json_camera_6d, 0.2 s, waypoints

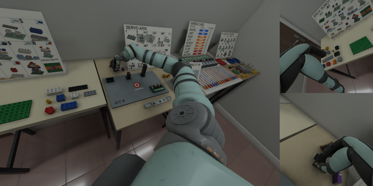R -176 -187 671, -41 66 63, -51 -74 45, 15, tips 13 24 104, 18 52 105, 3 52 105. L -470 66 42, -18 63 75, 73 60 -32, 81, tips 13 10 103, 18 -89 104, 3 -90 105. Base. Head -49 41. Camera 1262, 19 -63 -75
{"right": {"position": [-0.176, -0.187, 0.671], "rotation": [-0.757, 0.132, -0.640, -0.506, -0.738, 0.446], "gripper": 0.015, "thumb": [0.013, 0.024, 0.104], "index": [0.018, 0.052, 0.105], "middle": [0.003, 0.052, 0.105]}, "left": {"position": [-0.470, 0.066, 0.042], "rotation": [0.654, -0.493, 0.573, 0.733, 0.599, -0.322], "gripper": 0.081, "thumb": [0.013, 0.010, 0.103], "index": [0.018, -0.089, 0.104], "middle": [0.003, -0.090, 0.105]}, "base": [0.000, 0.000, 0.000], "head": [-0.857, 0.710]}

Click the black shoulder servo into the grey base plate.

{"right": {"position": [-0.174, -0.193, 0.663], "rotation": [-0.756, 0.132, -0.641, -0.506, -0.738, 0.446], "gripper": 0.000, "thumb": [0.015, 0.042, 0.098], "index": [0.017, 0.040, 0.101], "middle": [0.003, 0.047, 0.103]}, "left": {"position": [-0.469, 0.066, 0.041], "rotation": [0.654, -0.493, 0.573, 0.733, 0.599, -0.322], "gripper": 0.081, "thumb": [0.013, 0.010, 0.103], "index": [0.018, -0.089, 0.104], "middle": [0.003, -0.090, 0.105]}, "base": [0.000, 0.000, 0.000], "head": [-0.857, 0.710]}
